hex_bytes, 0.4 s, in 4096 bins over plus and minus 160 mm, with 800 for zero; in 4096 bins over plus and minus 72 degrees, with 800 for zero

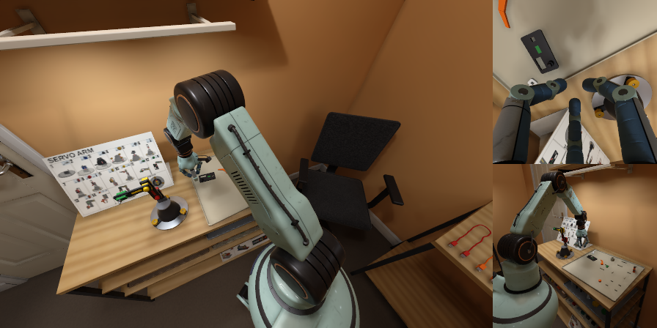R -252 627 490, 0 100 1, -53 1 -85, 26, tips 0 -21 146, 18 10 147, -18 10 146. Base. Head -48 48. Camera 1553, 0 74 67, 100 0 0

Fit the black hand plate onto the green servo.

7396349C37ED7F765CD0E800800800800800800800800800800800800800800
